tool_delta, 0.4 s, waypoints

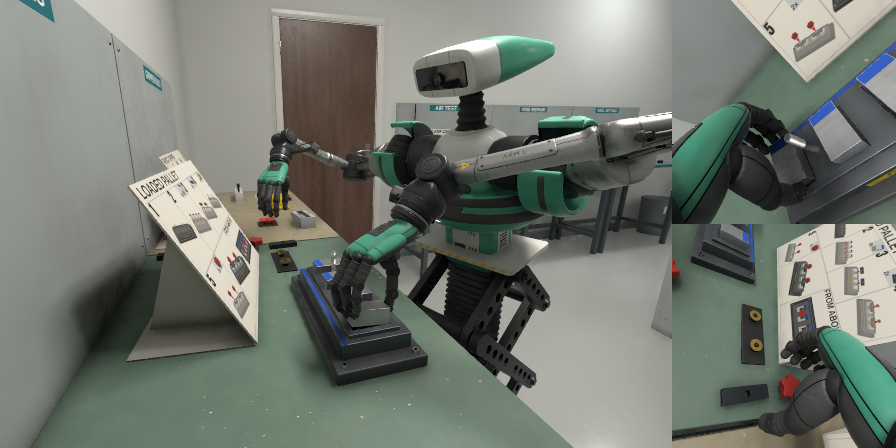R -163 220 974, 0 100 0, -19 0 -98, 71, tips 15 4 125, 21 91 126, 4 90 125, -12 91 122, -27 89 109. L 46 259 477, -3 98 -17, 96 8 28, 55, tips 15 -12 125, 21 -82 125, 4 -83 125, -13 -76 122, -27 -79 109. Base. Camera 335, 0 26 96, 100 0 0

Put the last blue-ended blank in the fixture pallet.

R500500500500500500501t500500500m500499500l499503498 L503504501496507500485t501487499i500507499m500505499r500500500l500500500 B500500500
